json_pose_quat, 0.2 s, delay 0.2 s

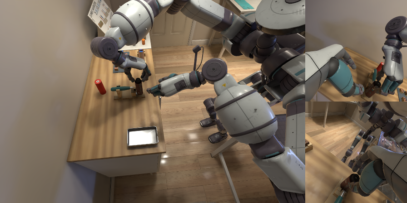R 788 -105 1013, 1 -2 -100, -100 5 -1, 33, tips 22 31 153, 34 84 154, 9 85 154. L 728 24 1077, 35 -68 -64, -89 -46 0, 36, tips 22 -20 154, 21 -97 155, 8 -55 93. Base. Camera 856 422 1556, -15 -55 -82, -96 29 -2
{"right": {"position": [0.788, -0.105, 1.013], "rotation": [0.002, 0.689, -0.725, 0.010], "gripper": 0.033, "thumb": [0.022, 0.031, 0.153], "index": [0.034, 0.084, 0.154], "middle": [0.009, 0.085, 0.154]}, "left": {"position": [0.728, 0.024, 1.077], "rotation": [0.220, 0.774, -0.473, 0.360], "gripper": 0.036, "thumb": [0.022, -0.020, 0.154], "index": [0.021, -0.097, 0.155], "middle": [0.008, -0.055, 0.093]}, "base": [0.000, 0.000, 0.000]}

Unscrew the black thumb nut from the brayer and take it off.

{"right": {"position": [0.788, -0.106, 1.013], "rotation": [0.000, 0.324, -0.946, -0.003]}, "left": {"thumb": [0.022, -0.019, 0.154], "middle": [0.008, -0.055, 0.092]}}
